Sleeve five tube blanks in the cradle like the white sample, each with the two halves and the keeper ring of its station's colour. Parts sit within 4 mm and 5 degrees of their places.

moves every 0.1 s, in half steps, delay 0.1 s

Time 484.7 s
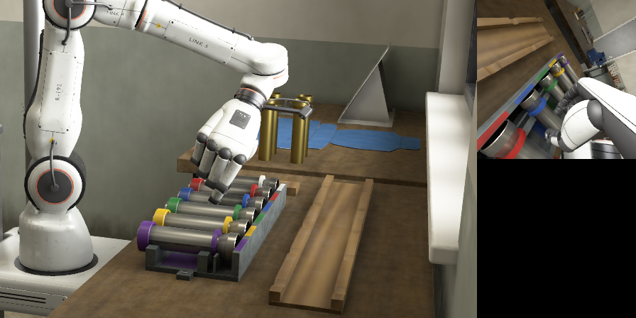C513 R494614635467593516479510403021t521536677i521594678m510562595r486559585l470557577e419521644

Rt500502500i500498500m500500502r500500501
Rt500501500i500499500m501500500r500500499l500500499
Rt500499500i500500499m501500498r500501498
Rt500499500i500501500m500500498l500501498
Rt500498500i500502500
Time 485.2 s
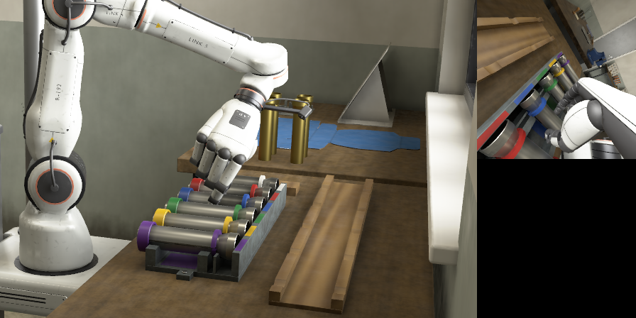C513 R494614635467593516479510403022t521535677i521596678m510562595r486559586l470557577e419521644

Rt500498500i500503500
Rt500495500i500506500m500500502r500499501l500499501
Rt500495500i500506500m500499504r500500503l500499502
Ri500505500m500498505r500500503l500500504
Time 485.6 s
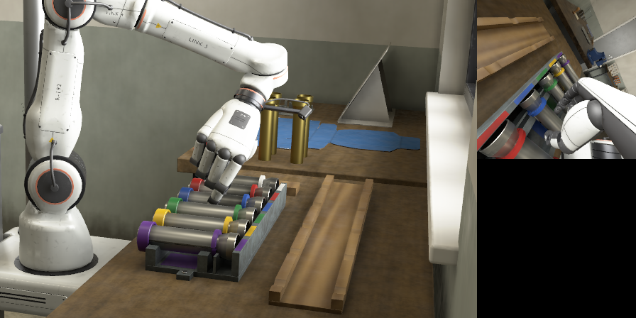C513 R493614635467593516479510403030t521530677i521602678m510561597r486558587l469557578e419521644

Rm499500507r500500503l500500504
Rr500500503
Rm499502504r500500503l500500502
Rm500501502r500500503l501500502
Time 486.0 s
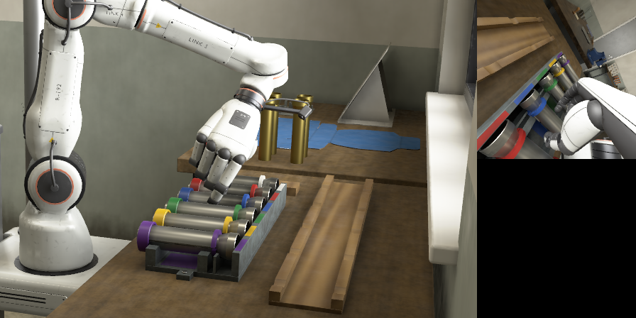C513 R494614635467593516479510403033t521529677i521605678m509561604r486559591l469557582e419521644

Rr500499502
Rr500499502l501499501
Rl500499501
Rl500499501
hold
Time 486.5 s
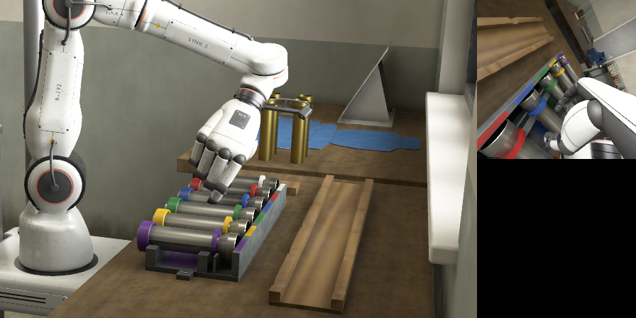C513 R494614635467593516479510403033t521529677i521605678m509562605r486557594l470555585e419521644

hold
hold
hold
hold
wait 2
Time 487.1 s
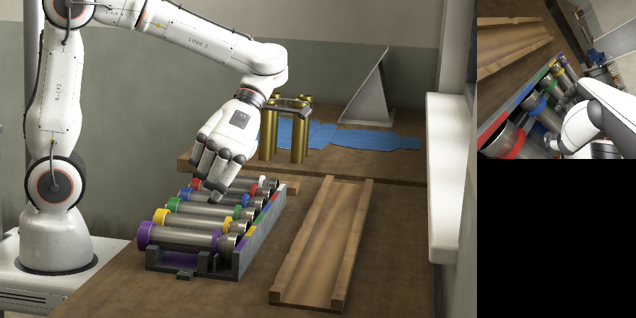C513 R494614635467593516479510403033t521529677i521605678m509562605r486557594l470555585e419521644

hold
R499494498
R497490499
R497488499
R500488500
R500488500
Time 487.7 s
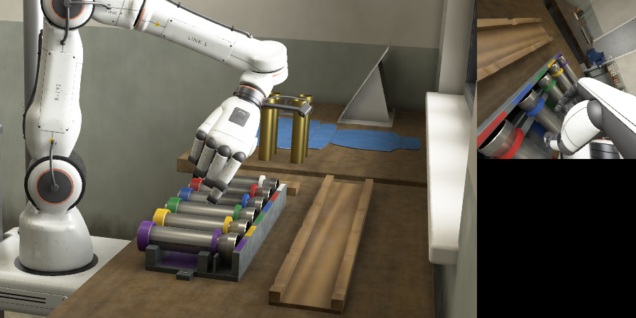C513 R493612635468593516479510403033t521529677i521605678m509562605r486557594l470555585e418521644

R500488500
R499488498
R499488498
R500488500
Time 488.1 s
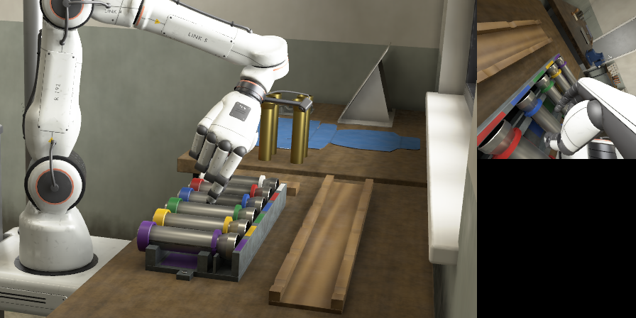C513 R494610635468593516479510403033t521529677i521605678m509562605r486557594l470555585e418521644

R500488500
R500488500
R499486498
R499486498
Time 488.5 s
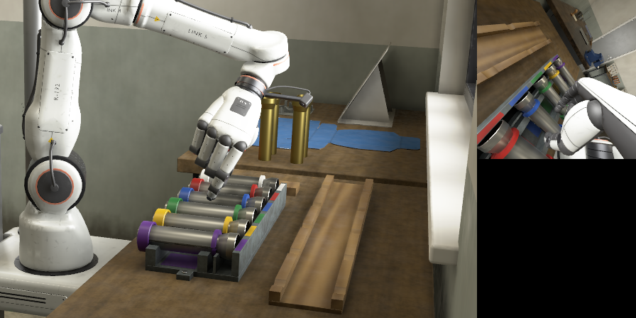C513 R494607635468593516479510403033t521529677i521605678m509562605r486557594l470555585e417521644

R500488500
R500488500
R497490495
R496494491
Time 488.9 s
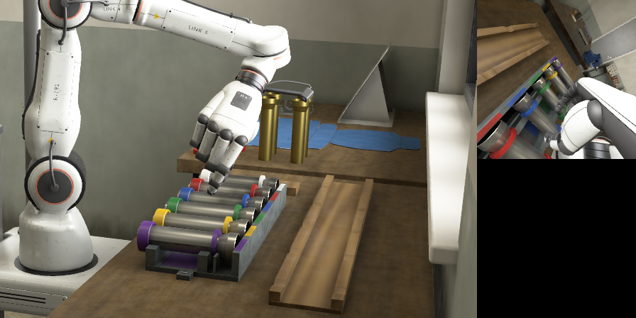C513 R494604635468593516479510403033t521529677i521605678m509562605r486557594l470555585e417521644

R495494489
R497494488
R497494488
R496494491
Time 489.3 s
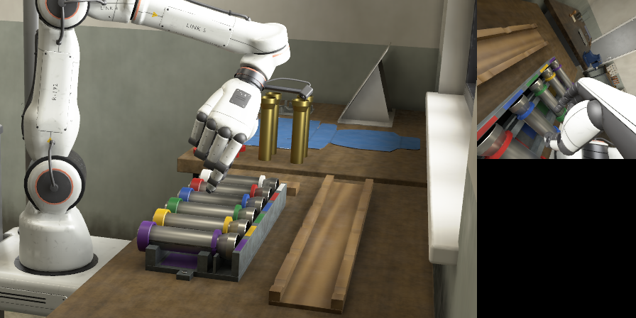C513 R493603633467593516479510403033t521529677i521605678m509562605r486557594l470555585e416521643

R496494491
R495496489
R497498488
R497500488501500502500
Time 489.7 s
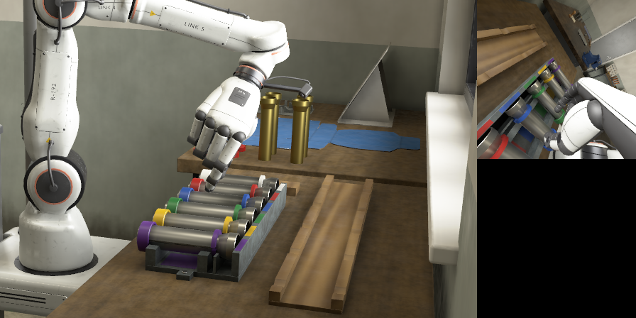C513 R492602630468593516479510403033t521529677i521605678m509562605r486557594l470555585e415521643

R497500488
R497500488
R497500488
R496500486
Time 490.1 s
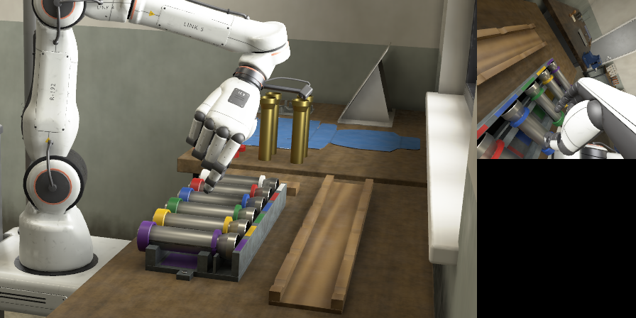C513 R492602628467593517479510403033t521529677i521605678m509562605r486557594l470555585e415521643

R496500486
R497500488
R497500488
R497500488502500499500
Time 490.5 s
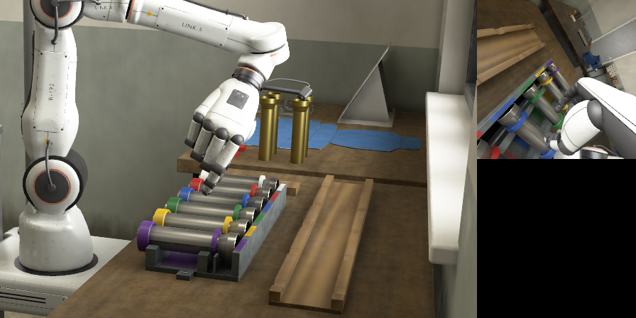C513 R492603625467593517479510403033t521529677i521605678m509562605r486557594l470555585e414521643

R497500488
R497498488
R495498489
R495498489
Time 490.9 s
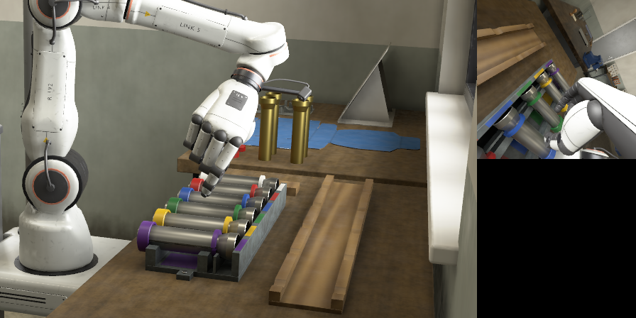C513 R491603623467593518479511403033t521529677i521605678m509562605r486557594l470555585e413521643

R497498488
R498498486
R496500486
R495500489
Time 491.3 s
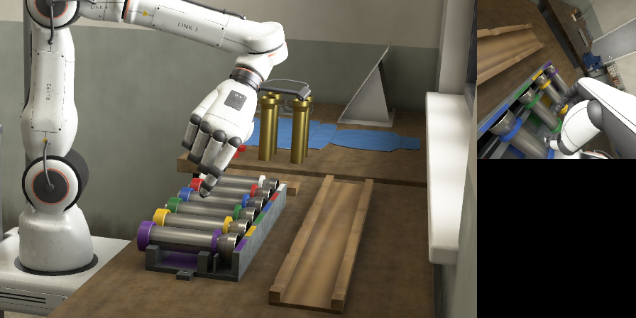C513 R490602620467593518479511403033t521529677i521605678m509562605r486557594l470555585e412521643

R496500491
R497502488
R497502488
R495502489
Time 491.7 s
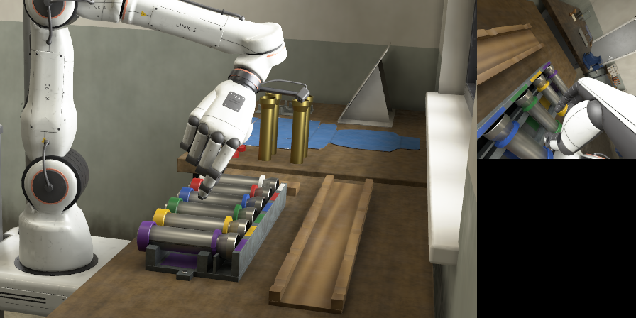C513 R490603618467593518479511403033t521529677i521605678m509562605r486557594l470555585e412521643

R495502489
R495502489
R497506493
R498510496
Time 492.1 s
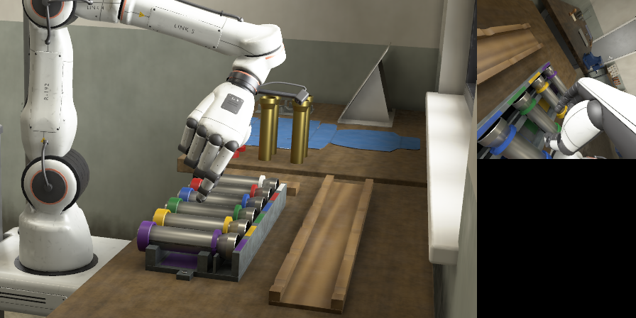C513 R489604616467593518479511403033t521529677i521605678m509562605r486557594l470555585e411521643

R499510498
R499510498
R497512499
R497512499
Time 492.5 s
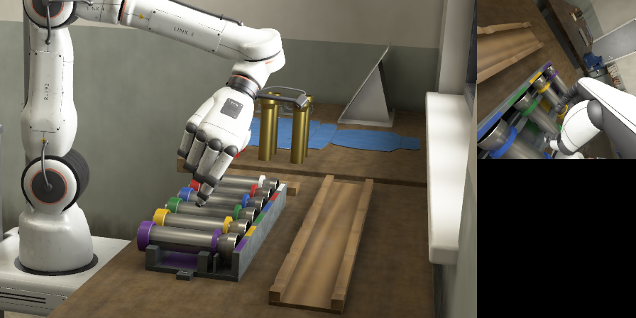C513 R489606616467593518479511403033t521529677i521605678m509562605r486557594l470555585e412521643

R499510498
R499508498
hold
hold
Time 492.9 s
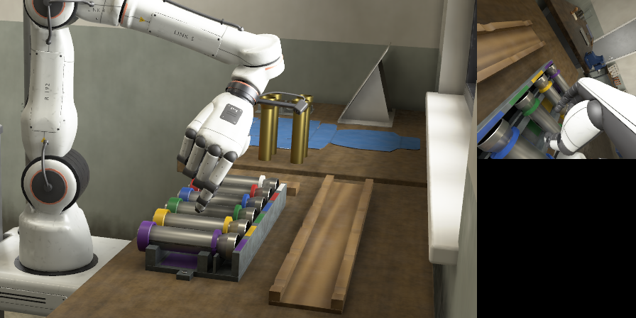C513 R489608616467593518479511403033t521529677i521605678m509562605r486557594l470555585e412521643

hold
hold
R501502497
R503504497502500499500
R501506497
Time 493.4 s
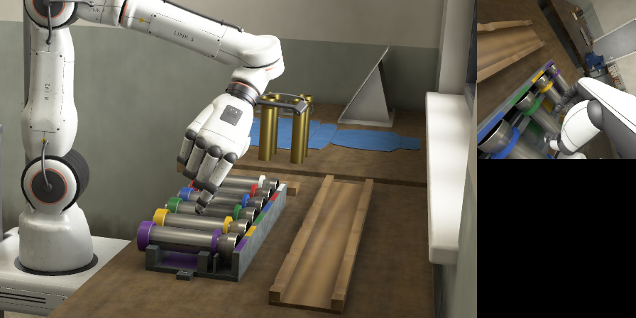C513 R489609615467593518479512403033t521529677i521605678m509562605r486557594l470555585e412521643

R501508497
R501510497
R499512498
R497512499
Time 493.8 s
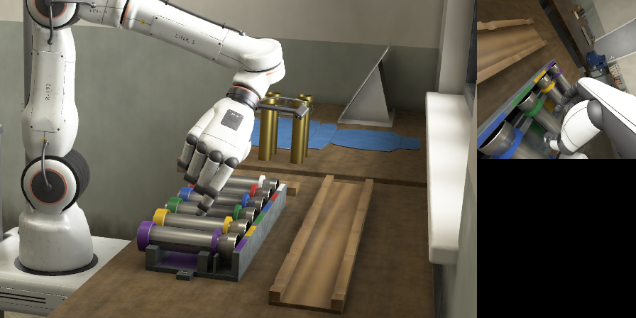C513 R489611615467593518479512403033t521529677i521605678m509562605r486557594l470555585e413521643

R497510499
R497508499
R500506500
R500504500
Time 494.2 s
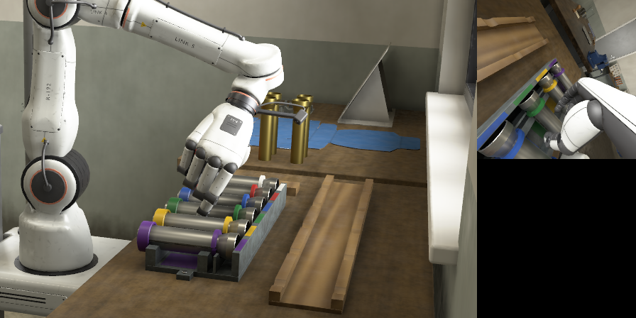C513 R489613615467593518479512403033t521529677i521605678m509562605r486557594l470555585e414521643

hold
R499500498
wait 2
Rt500505500i500496500
Ri500495500
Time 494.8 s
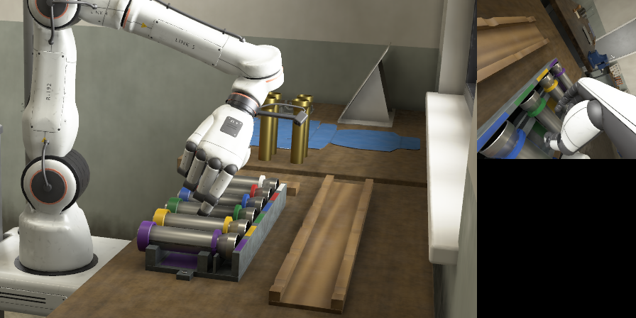C513 R489614615467593518479512403031t521530677i521604678m509562605r486557594l470555585e414521643

Rt500505500i500495500
Rt500504500i500495500
Rt500504500i500495500
Rt500499500i500495500
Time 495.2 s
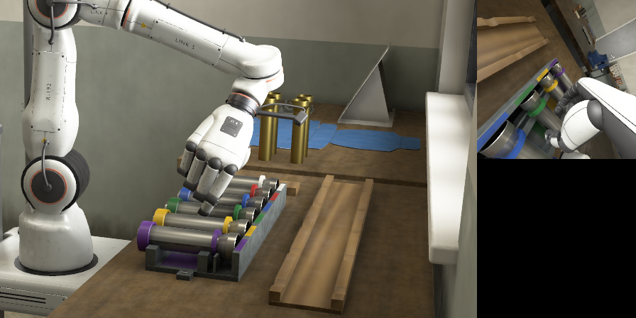C513 R489614615467593518479512403023t521535677i522598678m509562605r486557594l470555585e414521643

Rt500499500i500495500
Ri500495500
Ri500495500
Rt500505499i500496499
Rt501511498i501491498m500500496r500500496l501501497
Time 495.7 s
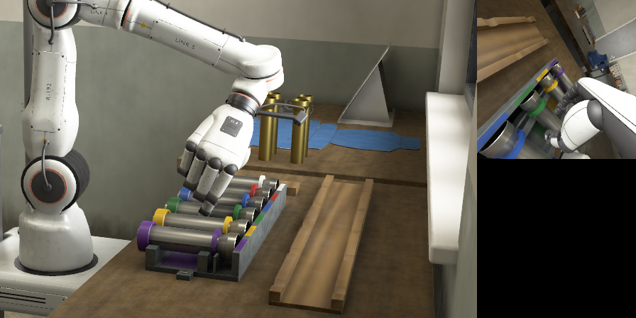C513 R489614615467593518479512403021t521535677i522593678m509562605r486557594l470555585e414521643

Rt501516497i502486496l501501496
Rt501515497m500500495r500500496
Rt501516497i502484496m500500495r500500496l501501496
Rr500500496
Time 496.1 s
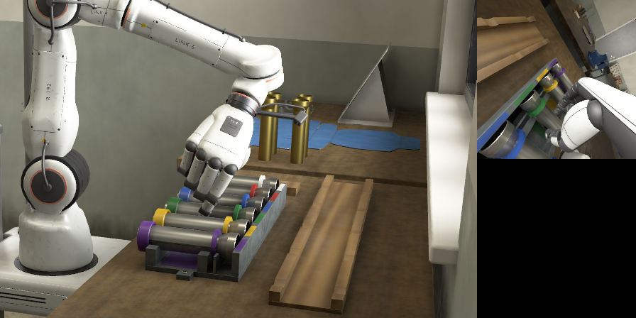C513 R489614615467593518479512403019t521537677i522592678m509562599r486557588l470557580e414521643

Rm500500496r500501496l500501497
Rm500500496r500501496l500500497
R498500501497500499500t501516496m500500496r500501496l500501497
R499500503492500502500m500500496r500501496l500501497
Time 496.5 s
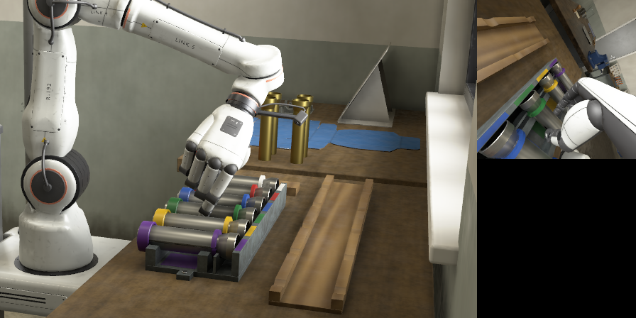C513 R489614615467593518479511403019t521537677i522592678m509562594r486558583l470558576e413521643

R502498504488500503500m500501496l500501497
R502498504488500503500r499502498l500501498
R500500504488500503500m500502498r499502498
R500498504486500504500
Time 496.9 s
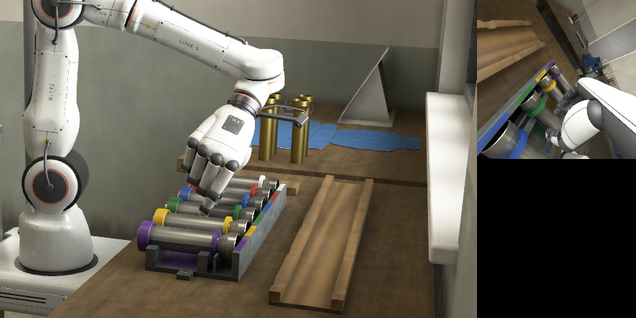C513 R489613615465593509479502402019t521537677i522592678m509563590r486560580l469559573e416521643

R500498504486500504500
R502498504488500503500
R501500502488500503500
R502500504486500504500
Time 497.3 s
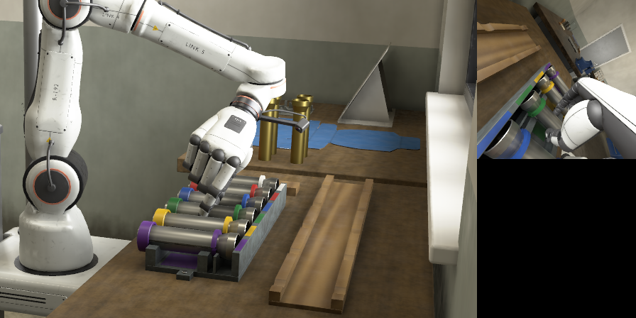C513 R490613616463593500479491403020t521538677i522592678m509564589r486560580l469559572e419521643

R501498502488500503500
hold
hold
hold
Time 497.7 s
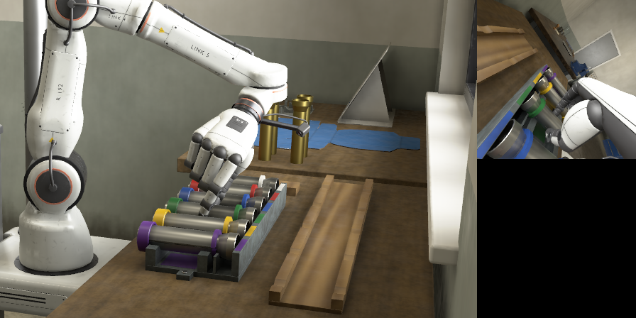C513 R490613616462592495479486403019t521538677i522592678m509564589r486560580l469559572e421521644

hold
R498500501496500500500
R499500503492500502500
R501502502490500502500
R501502502488500503500
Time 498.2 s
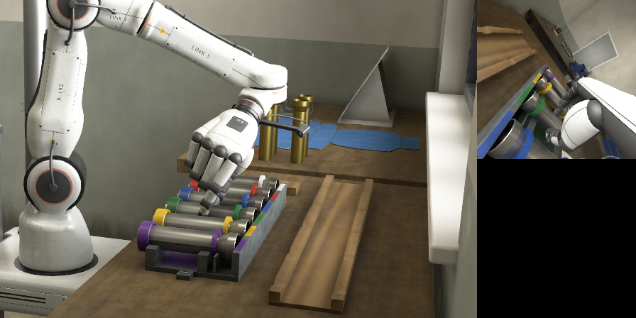C513 R490613616461592491479482404019t521538676i522592678m509564589r486560580l469559572e423522644

hold
hold
hold
R499500498504500498500
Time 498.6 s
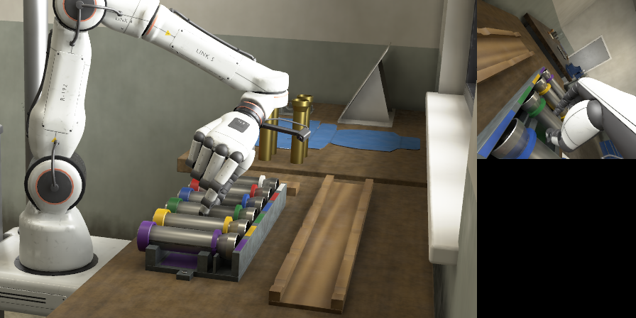C513 R490613616460591487479478405019t520538676i522592678m509564589r486560580l469559572e424522645

R498498496508500498500
R498498496508500498500
hold
hold
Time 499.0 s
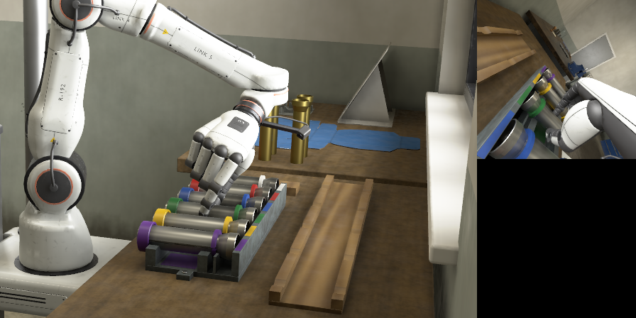C513 R490613616461592492479482404019t521538676i522592678m509564589r486560580l469559572e422522644

Rt502513497i502487496r500501499
Rt502510498i501489497
Rt502508498i501491497
Rt502507499i501492498
Rt501507499i501493498
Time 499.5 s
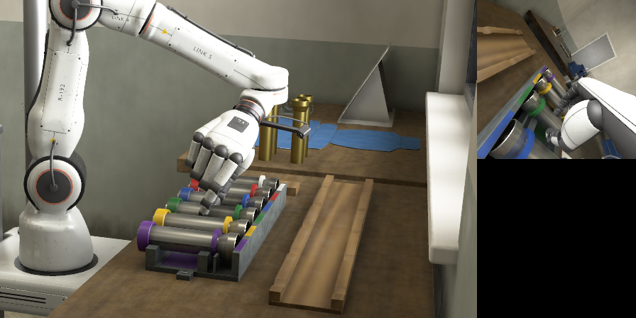C513 R490613616461592491479482404020t521537676i521592678m509564589r486561579l469559572e422522644

Rt501506499
Ri501494499m500499501r500500501
Rt501505499i501495499m500499502l501499501
Rt501504499m500499503r500499502l501499502
Rt501503499i500496499m500499504r500499503l501499503
Rm500499504r500499504l501499503
Rt501503500m500500504r500499504l501499503
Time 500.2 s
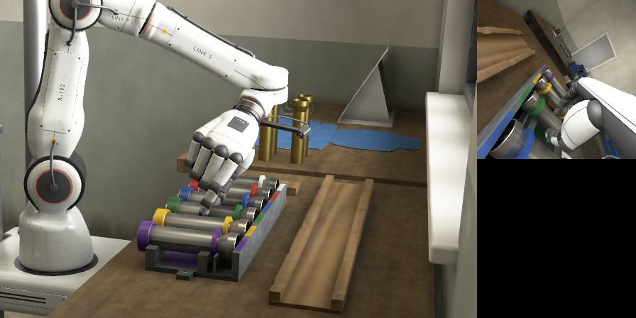C513 R490613616461592491479482404020t521537676i521593678m510562594r486559583l470558576e422522644

Rt500502500i500497500m499500504r500499503l500499503
Rm499500504r500499503
Rl500499502
Ri500497499m500500502
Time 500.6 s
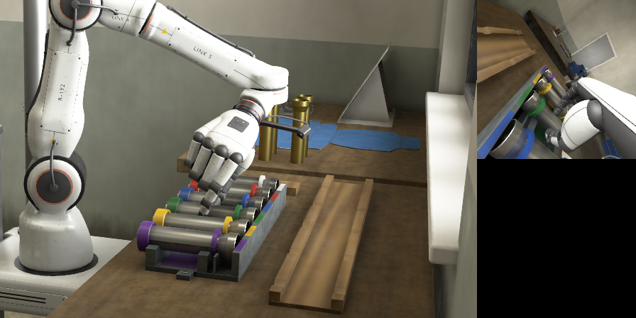C513 R490613616461592491479482404020t521536677i521594679m509562598r486558588l470556579e422521644

Rt500501500i500499500m500501500l501500500
Rt500499500i500501500m500500499r500500499l500501499
Ri500501500
Rt500498500i500502500
Rt500497500i500503500
Rt500495500i500505500
Rt501493500i500508500m500500503r500500503l500500502
Rt501496500m500499505
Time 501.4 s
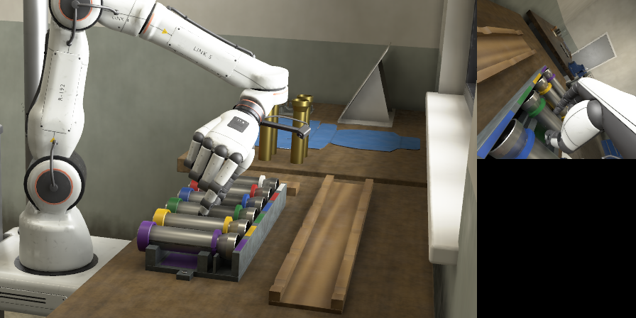C513 R490613616461592491479482404027t521532677i522599679m509562597r486558587l469557579e422522644

Rr500500503l500500502
Rm500500503r500500503l500500502
Ri500500499m500501503l500500502
Rt500501500r500499502l500500502
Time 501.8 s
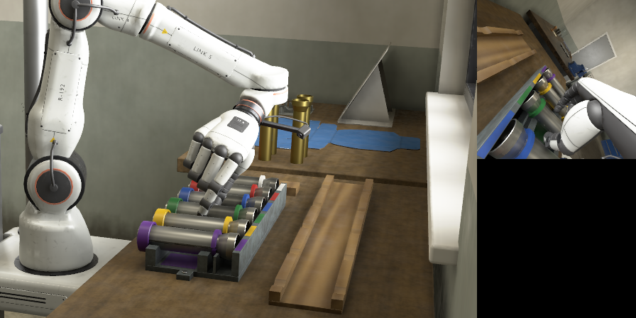C513 R490613616461592491479482404033t522529677i522604678m509561603r486558592l469557582e422522644

Rm500501502r500499502l501499502
Rl501498502
Rl501499501
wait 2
R497496499
R497490499
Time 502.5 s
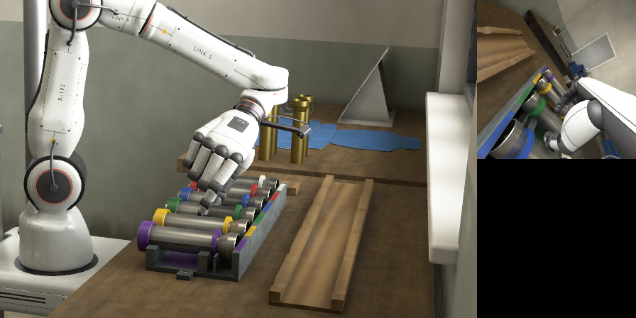C513 R490613616461592491479482404032t522529677i522604678m509562605r486557594l470556584e422521644

R499488498
R500490500
R500490500
R497490499
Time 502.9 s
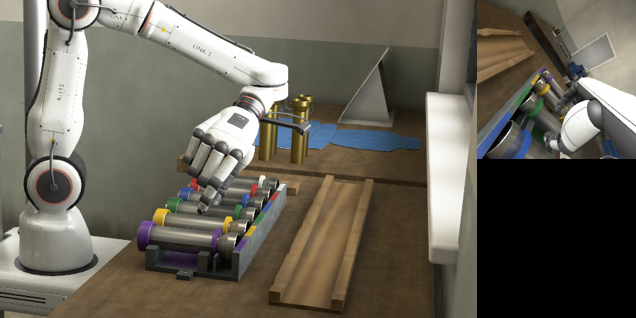C513 R490611616461592491479482404032t522529677i522604678m509562605r486557594l470556584e421521644

R497490499
R497488499
R499488498502500499500
R499488498
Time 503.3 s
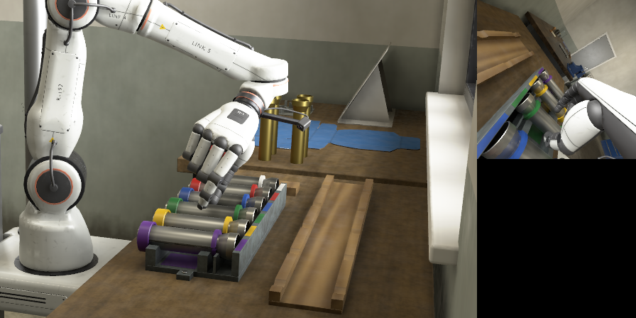C513 R490608616461592492479482404032t522529677i522604678m509562605r486557594l470556584e420521644

R499488498
R500488500
R498488501
R497488499502502499500
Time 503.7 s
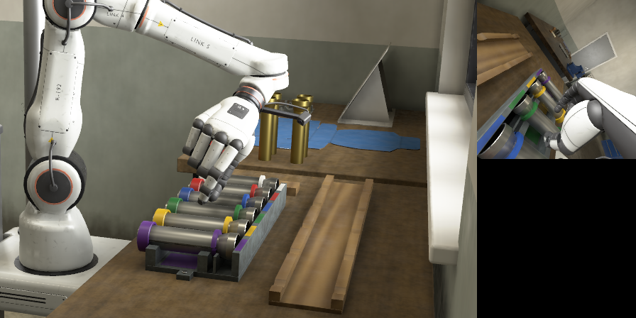C513 R490606616462592492479483404032t522529677i522604678m509562605r486557594l470556584e419521644

R499488498
R499488498
R499488498
R499486498
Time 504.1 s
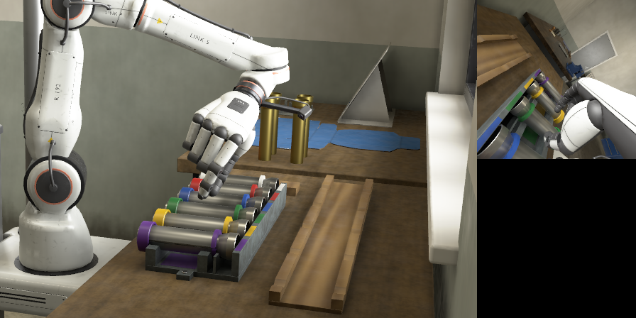C513 R490604616462592493478484404032t522529677i522604678m509562605r486557594l470556584e418521644

R499488498503500501500
R500488500
R500488500
R500488500
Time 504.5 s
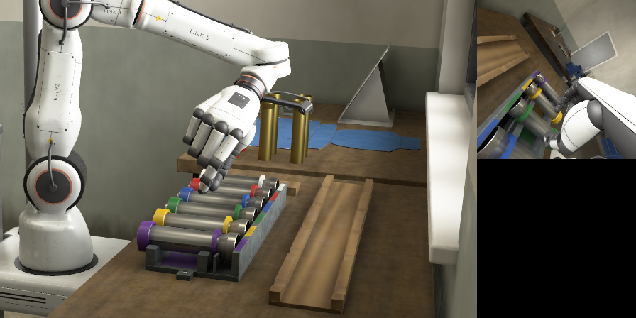C513 R490601616462592494478485404032t522529677i522604678m509562605r486557594l470556584e418521644

R499488498
R498488496502500499500
R497492497
R497496499
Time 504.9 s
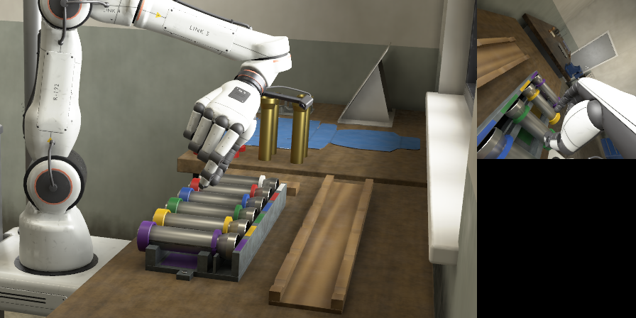C513 R490598616462592495478486404032t522529677i522604678m509562605r486557594l470556584e417521643

hold
hold
R497494493500502500500t500498500i500502500
R496486486500504500500t500492500i500507500
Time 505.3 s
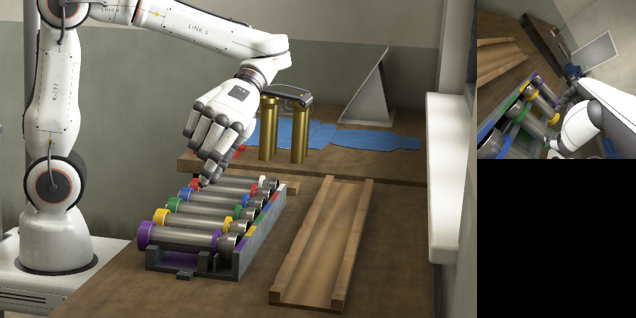C513 R490598616462592495477486404033t522529677i522605678m509562605r486557594l470556584e417521643

R494480477502506499500t500487500i500512500
R490474469502506499500t500484500i500516500
R486464460502508499500t500483500i500517500
R484456452503510501500t500482500i500517500
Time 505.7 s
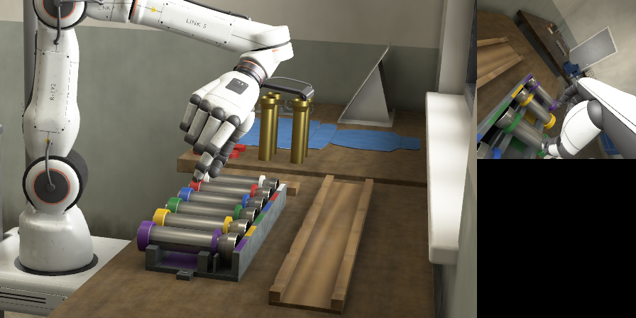C513 R488592609463593499472487405061t521511677i522623678m509562605r486557594l470556584e415521643

R481458445503512501500t500483500i500516500
R480464439500512500500t500483499i500514500
R481470434500512500500t500486498i500513498
R481476430500512500500
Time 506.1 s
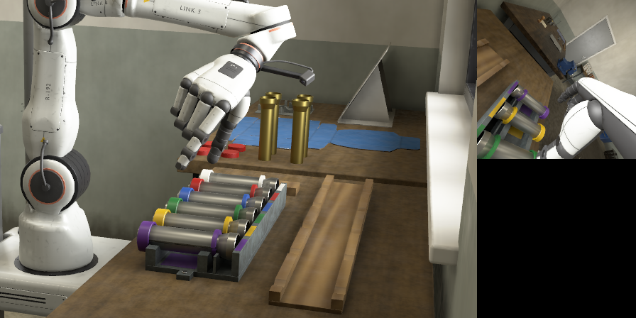C513 R484584597463593505463490408094t521488676i521645677m509562605r486557594l470556584e414521643

R480482428498512501500
R476486425496512502500
R478490424498510501500
R480492423498510501500
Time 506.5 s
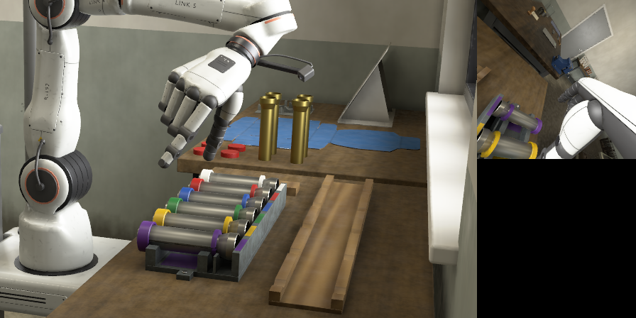C513 R479581581464593509455491411097t521485675i522643678m509562605r486557594l470556584e416521642

R482492427496510502500
R481494430496512502500
R481494430498510501500
R481496436498508501500
